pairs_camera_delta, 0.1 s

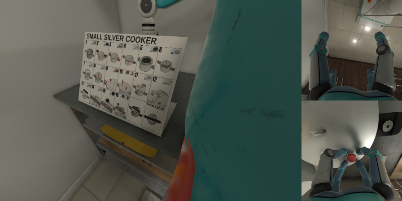R -9 -185 510, 0 79 62, 27 59 -76, 34, tips 0 -23 123, 23 0 123, 0 24 123, -24 0 123. L -344 254 -95, 0 79 61, 87 -31 40, 126, tips 0 73 123, 73 0 123, 0 -73 123, -73 0 123. Base. Head -60 38. Camera 297, 0 -79 -62

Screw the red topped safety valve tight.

R: position x=+0 y=+0 z=+0 rotation rx=+0.0 ry=-8.2 rz=-6.4 grip=-1 thumb thumb_x=+0 thumb_y=+1 thumb_z=+0 index index_x=+1 index_y=+0 index_z=+0 middle middle_x=+0 middle_y=-1 middle_z=+0 ring ring_x=+0 ring_y=+0 ring_z=+0 | L: position x=+0 y=+0 z=+0 | base forward=+0 left=+0 turn_left=+0.0 | head pan=+0.2 tilt=+0.0
